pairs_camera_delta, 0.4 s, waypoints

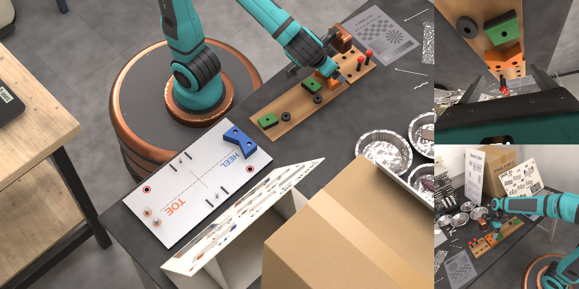R 336 -228 1813, 48 13 87, -58 -69 43, 96. Camera 1528, -4 -51 -86

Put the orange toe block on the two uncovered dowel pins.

position x=+7 y=+18 z=+41
